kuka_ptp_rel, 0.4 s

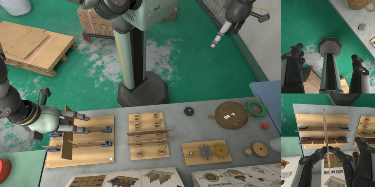R joints 36 129 -55 109 -65 29 31, 241 -631 195, 6 8 -100, 56 82 10, 0, tips 0 -9 144, 23 77 145, 0 5 147, -23 77 145. L joints 128 25 -101 121 -76 33 -83, 405 67 270, 0 0 -100, 0 -100 0, 126, tips 0 76 145, 23 -74 147, 0 -74 147, -23 -74 147. Torso joints 693. Base. Camera 520 -529 673, -35 34 -87, 70 71 -1

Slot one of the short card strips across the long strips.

R: PTP_REL {A1 1.07, A2 -0.83, A3 -1.87, A4 -0.07, A5 0.68, A6 -1.38, A7 4.32}
R: GRIP(0.4)
